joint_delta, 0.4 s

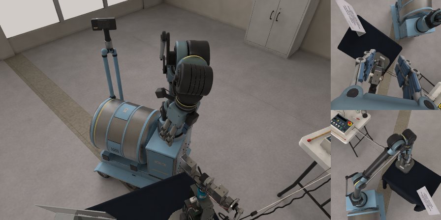R joints 66 23 52 -8 99 -43, 472 -564 1299, -21 9 -97, 40 92 0, 63. Camera 636 -1049 1888, -27 67 -69, 93 38 0

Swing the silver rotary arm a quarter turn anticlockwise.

R479567493498523556497
